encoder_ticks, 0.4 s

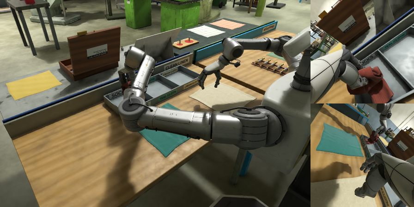R joints 64 72 -54 118 -93 58 -171, 512 -151 113, 0 0 -100, 61 79 0, 59, tips 12 13 134, 25 88 136, 7 88 135, -12 89 131. L joints 72 48 -56 89 57 -79 53, 788 205 135, -5 0 -100, -100 2 5, 9, tips 15 -30 135, 25 -56 136, 7 -56 137, -12 -53 132. Torso joints 655. Base. Camera -108 777 755, 62 -53 -58, -65 -76 -1
2778,2867,1433,3392,992,2707,98,59,12,13,134,25,88,136,7,88,135,-12,89,131,2866,2592,1416,3060,2695,1151,2646,9,15,-30,135,25,-56,136,7,-56,137,-12,-53,132,655,0,0,2048

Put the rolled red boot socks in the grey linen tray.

2777,2867,1434,3392,992,2706,98,59,12,13,134,25,88,136,6,89,135,-11,89,131,2878,2537,1400,2932,2685,1206,2587,0,17,-49,130,23,-45,132,6,-50,133,-12,-51,131,655,0,0,2048
